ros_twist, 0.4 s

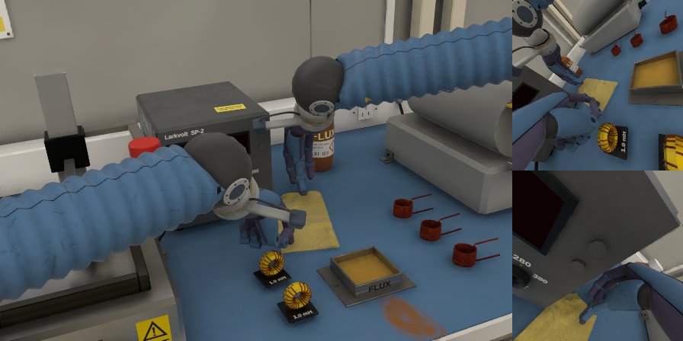R 920 -58 34, 1 -2 -100, 98 -21 2, 28, tips 15 20 145, 23 63 142, 6 63 142, -10 64 137. L 737 81 9, 4 -4 -100, -77 64 -5, 0, tips 35 -90 107, 30 -118 142, 6 -31 68, -9 -29 62. Camera 144 291 463, 86 -29 -43, -35 -94 -5

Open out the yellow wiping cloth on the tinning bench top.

right_twist: {linear: {x: 0.001, y: 0.008, z: -0.005}, angular: {x: -0.21, y: 0.01, z: 0.55}}
right_gripper: {position: 0.029}
right_thumb: {thumb_x: 0.000, thumb_y: 0.000, thumb_z: 0.000}
right_index: {index_x: 0.000, index_y: 0.000, index_z: 0.000}
right_middle: {middle_x: 0.000, middle_y: 0.000, middle_z: 0.000}
right_ring: {ring_x: 0.000, ring_y: 0.000, ring_z: 0.000}
left_twist: {linear: {x: 0.000, y: 0.000, z: 0.000}, angular: {x: 0.00, y: 0.00, z: 0.00}}
left_gripper: {position: 0.000}
left_thumb: {thumb_x: 0.000, thumb_y: 0.000, thumb_z: 0.000}
left_index: {index_x: 0.000, index_y: 0.000, index_z: 0.000}
left_middle: {middle_x: 0.000, middle_y: 0.000, middle_z: 0.000}
left_ring: {ring_x: 0.000, ring_y: 0.000, ring_z: 0.000}
